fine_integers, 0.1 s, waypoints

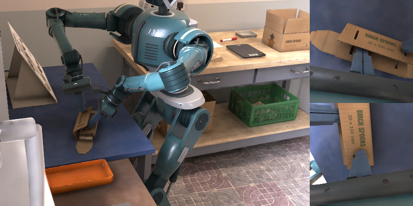R 392 -32 69, -1 43 -90, 82 -51 -25, 0. L 414 64 55, 53 -33 -78, -53 -85 0, 0. Base. Camera 1181 1336 888, -58 -68 -44, -78 63 6
39236,-3239,6906,-24207,-12750,-2784,0,41380,6430,5469,26924,-7706,9499,0,0,0,0

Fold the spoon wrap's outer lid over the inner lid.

39599,-3679,5137,-25683,-12641,-4507,35,41180,6599,4879,27107,-7580,9336,500,68,-10,7
